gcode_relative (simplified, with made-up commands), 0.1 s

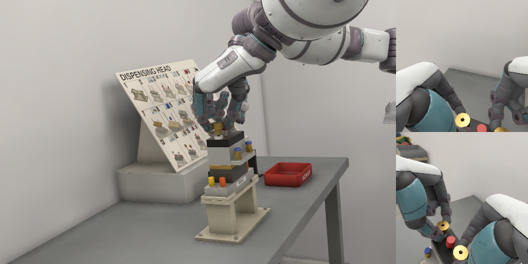R 802 248 233, -31 25 -92, 64 77 -1, 10, tips 21 36 153, 24 77 154, 9 54 91. L 782 317 235, 32 -26 -91, -64 -77 0, 8, tips 22 -38 153, 24 -79 154, 9 -54 91. Camera 199 1113 404, 61 -77 -18, -79 -60 -11

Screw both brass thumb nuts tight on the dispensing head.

T1 G91 G1 X-0.3 Y-0.1 Z-0.1 A0.2 B0.0 C-7.4 S0.0
T1 M100 (thumb) 0.2 1.1 -0.2
T1 M100 (index) 0.0 -1.2 -0.2
T1 M100 (middle) 0.0 0.0 -1.7
T2 G91 G1 X0.3 Y0.4 Z-0.3 A0.0 B0.1 C-7.3 S0.0
T2 M100 (middle) 0.0 0.1 -1.7
